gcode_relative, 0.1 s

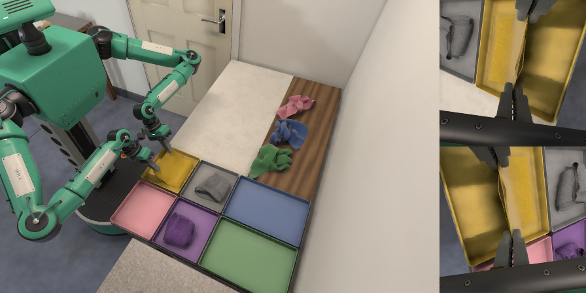R 500 -61 78, 51 13 -85, 86 0 52, 3. L 500 47 78, 52 -12 -85, -85 0 -52, 3. Base. Camera 1005 -498 1013, -26 56 -79, 91 42 0

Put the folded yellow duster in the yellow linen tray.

T1 G91 G1 X-4.6 Y0.4 Z-6.0 A-0.1 B-1.1 C0.0 S0.0
T2 G91 G1 X-4.6 Y0.3 Z-5.3 A0.0 B-1.3 C0.0 S0.0
